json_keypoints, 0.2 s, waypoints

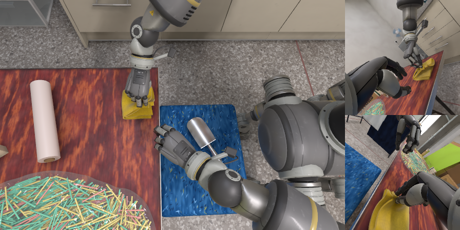R 696 -90 626, 8 12 -99, 16 98 14, 0, tips 12 31 106, 21 42 106, 5 42 105, -9 35 48, -18 34 43. L 633 34 672, 40 -37 -84, -59 60 -54, 24, tips 12 -21 104, 20 -58 105, 5 -58 105, -8 -34 55, -18 -33 50. Camera 642 172 1194, -5 -36 -93, -100 4 4
{"right": {"points": [686.1, -105.3, 744.3, 694.0, -100.1, 624.2, 697.1, -80.6, 626.9], "thumb": [12.0, 30.9, 105.8], "index": [20.8, 42.4, 105.6], "middle": [5.1, 42.1, 105.4], "ring": [-8.7, 34.7, 47.7], "little": [-18.0, 34.3, 42.9]}, "left": {"points": [585.8, 78.9, 773.2, 620.3, 47.6, 660.4, 646.3, 21.4, 684.2], "thumb": [12.2, -21.3, 104.1], "index": [19.6, -58.0, 105.2], "middle": [5.2, -57.7, 105.0], "ring": [-8.3, -33.8, 55.4], "little": [-18.2, -32.9, 50.1]}}

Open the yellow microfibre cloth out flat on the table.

{"right": {"points": [689.2, -127.0, 750.8, 695.1, -108.0, 632.0, 700.0, -89.2, 636.9], "thumb": [14.0, 48.3, 100.0], "index": [17.8, 34.0, 102.4], "middle": [4.8, 36.6, 102.6], "ring": [-8.7, 35.9, 46.5], "little": [-17.7, 34.3, 42.7]}, "left": {"points": [574.0, 27.9, 750.6, 624.8, -9.2, 646.0, 650.5, -29.9, 675.1], "thumb": [12.3, -21.1, 104.2], "index": [19.6, -57.1, 104.4], "middle": [5.2, -57.8, 105.1], "ring": [-8.3, -33.8, 55.5], "little": [-17.8, -33.0, 49.2]}}
